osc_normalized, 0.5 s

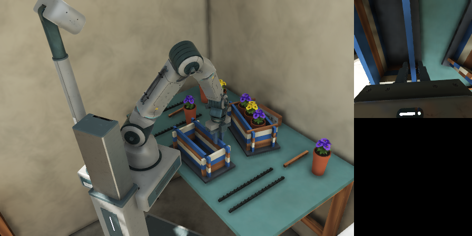R 339 -238 910, 0 1 -100, 87 -50 0, 24. Base. Camera -757 -704 1913, 69 43 -59, 47 -88 -9

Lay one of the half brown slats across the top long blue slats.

[0.028, -0.071, 0.159, 0.002, 0.002, -0.119, 0.56, 0.000, 0.000, 0.000]
